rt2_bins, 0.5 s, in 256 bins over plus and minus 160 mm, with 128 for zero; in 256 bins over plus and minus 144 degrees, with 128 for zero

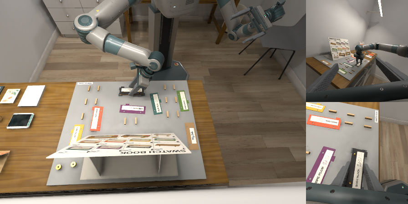R 480 -496 28, -20 -47 -86, -94 35 3, 47. L 512 99 284, 9 -99 -7, -91 -11 39, 128. Base. Camera 981 -592 722, -47 22 -86, 40 92 2

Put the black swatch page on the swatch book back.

0 128 128 128 128 128 128 122 128 128 128 128 128 128 0 128 128 128
